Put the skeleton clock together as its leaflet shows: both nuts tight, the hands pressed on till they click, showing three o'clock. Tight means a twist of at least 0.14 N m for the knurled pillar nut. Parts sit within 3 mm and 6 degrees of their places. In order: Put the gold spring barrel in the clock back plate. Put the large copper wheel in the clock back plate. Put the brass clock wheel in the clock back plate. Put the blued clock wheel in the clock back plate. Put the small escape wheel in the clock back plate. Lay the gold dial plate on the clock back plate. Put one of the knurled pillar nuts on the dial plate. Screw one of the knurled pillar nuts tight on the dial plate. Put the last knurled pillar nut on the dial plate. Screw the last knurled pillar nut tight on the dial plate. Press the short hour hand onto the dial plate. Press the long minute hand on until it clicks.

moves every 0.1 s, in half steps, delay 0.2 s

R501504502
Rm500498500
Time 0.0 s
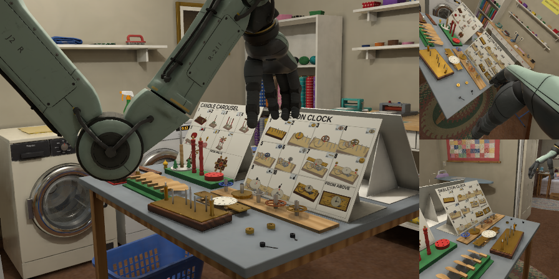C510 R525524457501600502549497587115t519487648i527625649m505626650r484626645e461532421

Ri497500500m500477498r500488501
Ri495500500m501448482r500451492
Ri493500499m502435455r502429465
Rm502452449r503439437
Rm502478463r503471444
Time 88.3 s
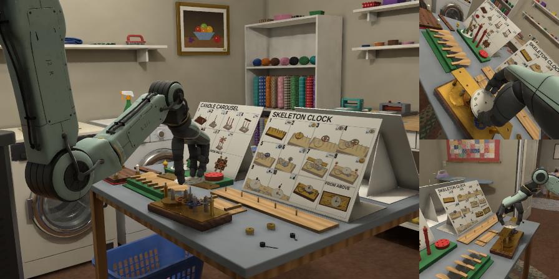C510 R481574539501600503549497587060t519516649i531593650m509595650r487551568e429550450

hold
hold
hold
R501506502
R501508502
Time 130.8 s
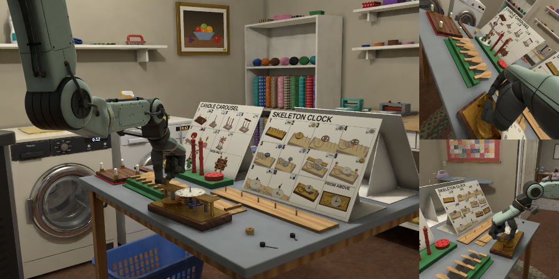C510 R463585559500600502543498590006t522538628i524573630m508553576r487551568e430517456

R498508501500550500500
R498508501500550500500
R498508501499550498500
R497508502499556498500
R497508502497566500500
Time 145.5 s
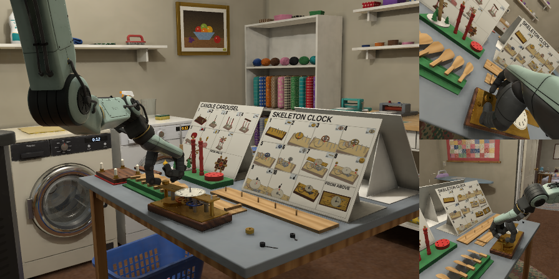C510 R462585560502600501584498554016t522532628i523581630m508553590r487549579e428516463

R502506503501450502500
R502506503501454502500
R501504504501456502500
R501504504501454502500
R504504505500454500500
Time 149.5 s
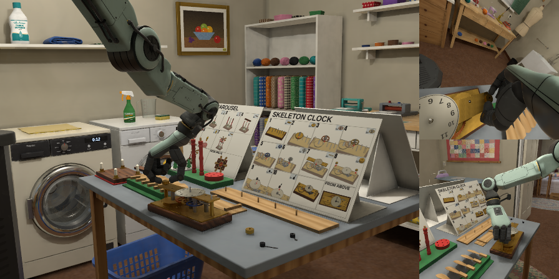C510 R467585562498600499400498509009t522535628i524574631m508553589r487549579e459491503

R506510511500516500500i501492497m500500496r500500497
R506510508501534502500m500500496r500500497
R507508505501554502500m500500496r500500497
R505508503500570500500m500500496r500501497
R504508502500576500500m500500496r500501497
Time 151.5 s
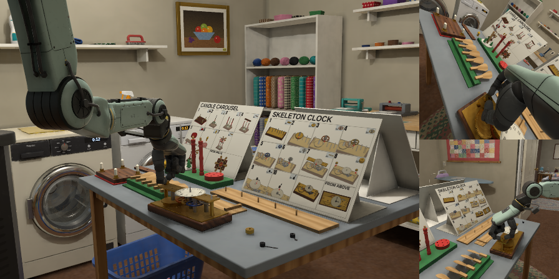C510 R464585559500600502539498592007t521537628i524572630m508554576r486551567e430517457

R498512504500548500500
R497510505499550498500
R497512505499552498500
R497512505500554500500
R497512505498558501500
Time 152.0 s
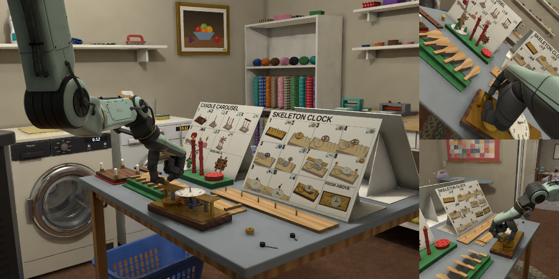C510 R463585560501600502576497565007t520538628i524572630m508554576r486551567e429517459

R497512505497564500500
R495512507497568500500
R495512507497574500500
R495512507498580501500
R495512509498582501500t504506498
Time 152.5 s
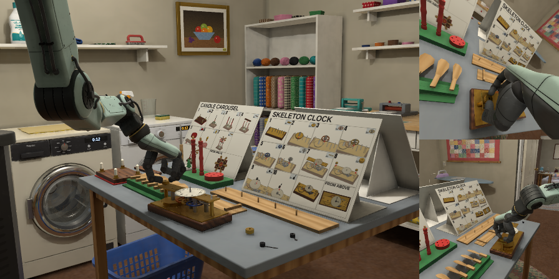C510 R462585561502600502599497512006t520538628i524572630m508554576r486551567e428514473

R496514511497580500500
R496516514496578501500
R498516517497572502500
R499518518498562501500
R501518517498540501500
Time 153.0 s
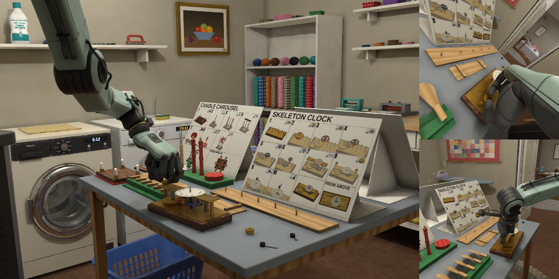C510 R461585563503600500580498440006t522538627i524573630m508554576r486551567e430501500

hold
hold
Rt502504499i501493497
Rt501502500i501497499
Rt499500500i500501500
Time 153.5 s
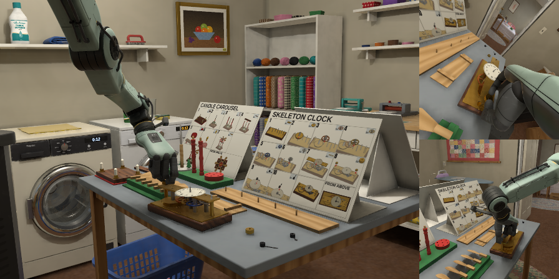C510 R462585564502600499558498418006t522539627i524573630m508554576r486551567e434490513

R502516516500500500500t500499500
Rt500498500
Ri500501500
Rt500497500i500502500
Rt500496501i499504500
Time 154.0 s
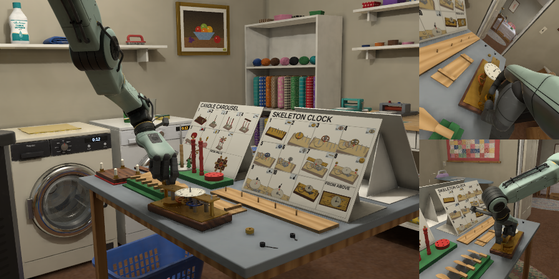C510 R462585564502600499558498418008t522537627i524576630m508554576r486551567e434490513

Rt500497500
Ri499503500m500500501r500499501
R503514513500498500500t501499501m500499507r500498506
R503512510498480501500i500501500
R503510507497454500500t500499501m500500507r501499506
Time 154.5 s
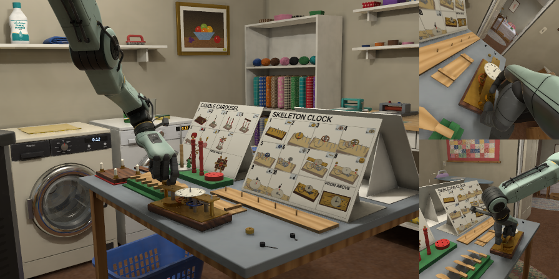C510 R462585565502600499558498418014t522534627i523580630m508554576r486551568e434490513

R502508503499436498500t500499501m500500507r501499507
R503504500500428500500m500500506
R503504500500424500500m500499505r500499504
R504506502502420499500r500500502
R502508503502416499500
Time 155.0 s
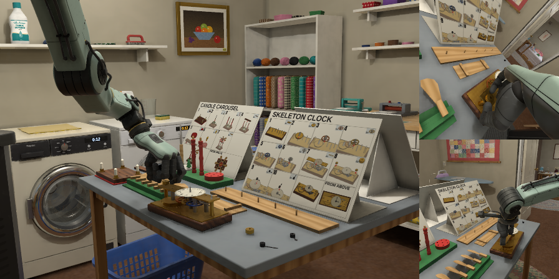C510 R461585563502600499591498458015t522533629i523581630m508553588r487548578e430504496

R502506503502420499500
R505504503503428500500
R505506503503432500500
R502506503502436499500
R502506503501444502500
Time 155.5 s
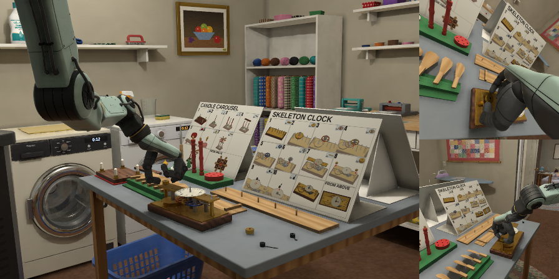C510 R461585561502600500595498531015t522532629i523581630m508552589r487548580e428515470

R504504505501448502500
R501504504503450500500
R501506504501452502500
R502506503500452500500
R502506503501454502500
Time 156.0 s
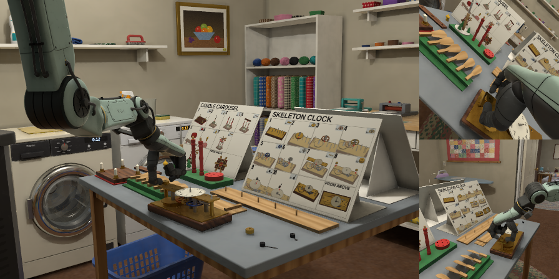C510 R462585560501600502566498575015t522532629i523581630m508552589r487548580e429517458

R501506504501454502500
R502504506500454500500
R504504505500454500500
R504504505501454502500
R502506503500454503500
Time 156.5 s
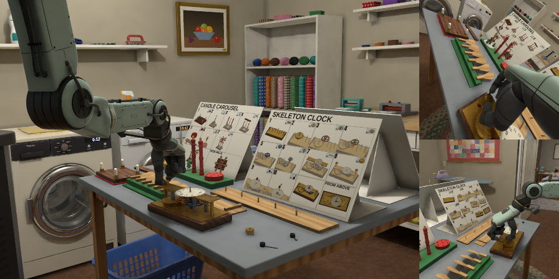C510 R464585559501600502526498596015t522532629i523581630m508552589r487548580e430517457

R501506504498452501500
R501506504500450500500
R504506505500446500500
R502506506498440501500
R501506504498438501500
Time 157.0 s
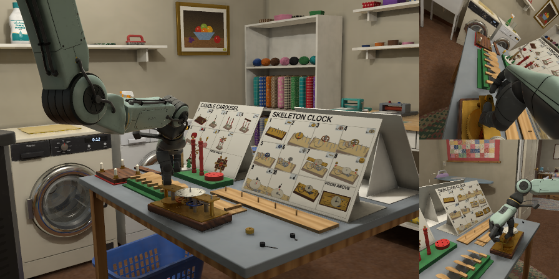C510 R465585559500600502479498598015t522532629i523581630m508552589r487548580e436516463

R502506506498432501500
R502506506498426501500
R502504506498424501500
R502506506497424500500
R505508509497422500500
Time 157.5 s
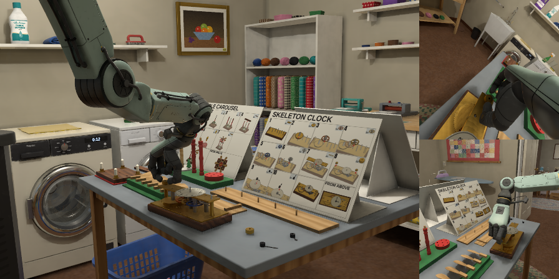C510 R467585560499600502424498565015t522532629i523581630m508552589r487548580e447509478

R505510509496434501500
R505510509497452500500
R505512509497472500500
hold
R505510509498498501500
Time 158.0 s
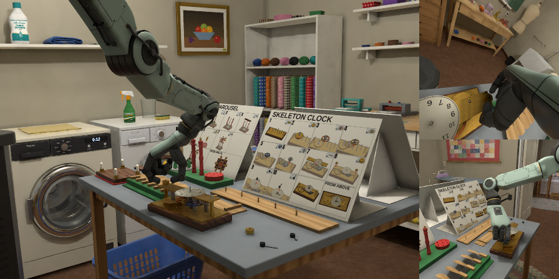C510 R467585562498600500401498511015t522532629i523581630m508552589r487548580e458494500

hold
hold
Rt500504500i500496500
Rt500505500i501495500
hold
R506512511500500500500i501495500
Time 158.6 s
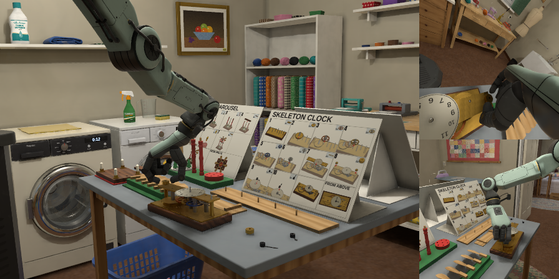C510 R467585562498600500400498509014t522533629i523580630m508552589r487548580e459491503

Ri500495500
Rt500501500i500495500
Rt500499499i500499499
R506514511t501502498i501497498m500500498r500500498
Rt501505497i501494497m500500496r500500496
Rt501506497i501494497
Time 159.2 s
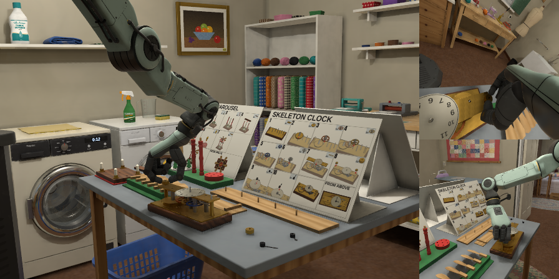C510 R467585562498600500400498509007t522537629i524573631m508552589r487548580e459492503

Rt500507498i501492497m500500496r500500496
Rm500500496r500500497
Rm500500496r500500497
Rm500500496r500501497
R507512512500510500500m500500496r500501497
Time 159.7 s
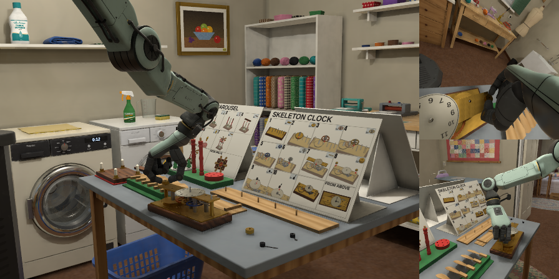C510 R467585562498600500400498509006t522538628i524573630m508552584r487549574e459491503

R509512511500524500500
R507510509500542500500m500500497r500501497
R507510505500562500500
R507508505501572502500m500501498r500501498
R505508503501576502500t501506498r499501498
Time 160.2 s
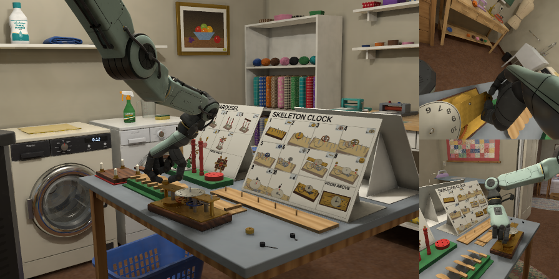C510 R467585562498600500404499527006t522538628i524573630m508552578r487550570e457498496

R502508503500578500500
R502508503500576500500
R502508503503570500500
R501508502502566499500
R501508502502564499500
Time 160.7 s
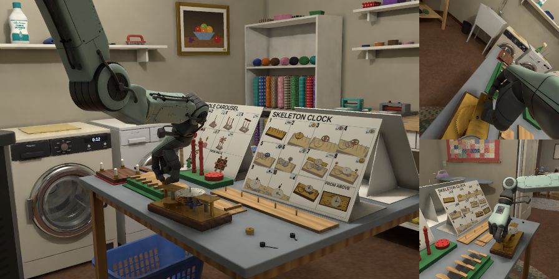C510 R466585560498600500445499584006t522538628i524572630m508553576r486551567e444512473

R501508502502558499500
R501508502500550500500
R501508502500546500500
R498510501502546499500
R498510501502548499500
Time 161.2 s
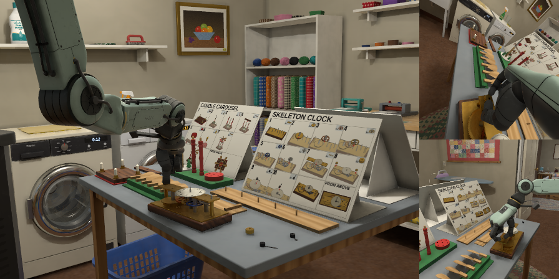C510 R465585559499600502499498600006t522538628i524572630m508553576r486551567e434516461

R498510501500548500500
R498510501500546500500
R498510501500546500500
R498510501500546500500
R498512501499548498500
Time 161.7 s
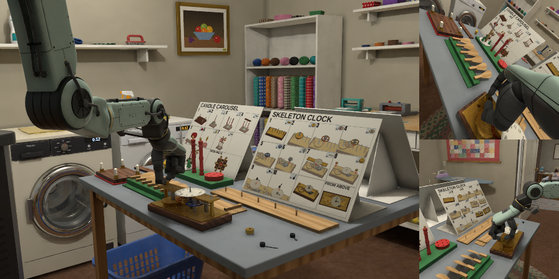C510 R464585559500600502542498591006t521537628i524572630m508553576r486551567e430517456

R497510502499550498500
R497510502500552500500
R498510504500552500500
R498510504497556500500
R497510505497562500500
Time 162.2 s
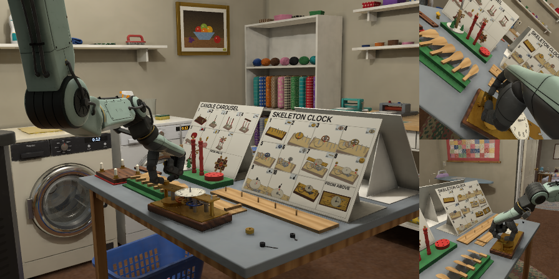C510 R462585560501600503579497561006t521538628i524572630m508553576r486551567e428517460

R497512505499566498500
R497512505500572500500
R496512508498578501500
R496512508497582500500
R498514510497580500500
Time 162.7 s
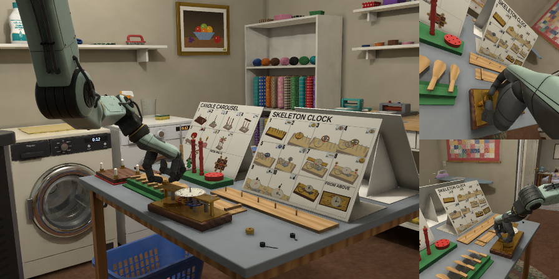C510 R462585561503600502600497505006t521538628i524572630m508553576r486551567e428513475

R497516512498576501500
R498516514498572501500
R498518517497568502500
R499518518498556501500
R501518517498530501500
